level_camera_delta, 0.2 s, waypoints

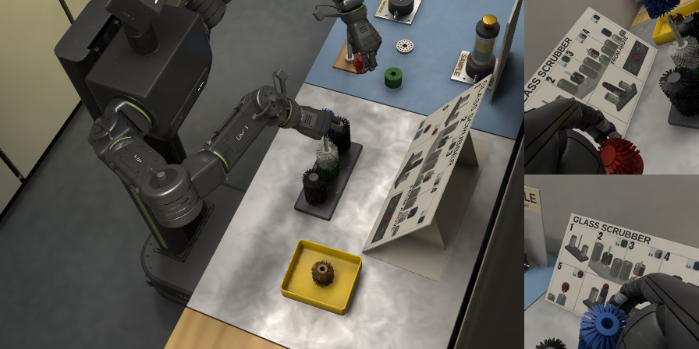R -27 1300 941, 21 87 46, 91 0 -42, 43, tips 13 10 105, 20 65 105, 5 65 105, -9 36 47, -18 35 42. L 73 1353 1153, 0 100 0, -48 0 88, 34, tips 12 -14 104, 20 -61 105, 5 -61 105, -9 -36 47, -18 -35 42. Base. Camera 1555, -11 84 53, 99 13 0

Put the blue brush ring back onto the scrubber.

R500503501500500500485t501525494i499487497m500488497r501499501l501499501 L500500500500498499486t503472492i499512497m500514496r500500500l500500500 B501500501
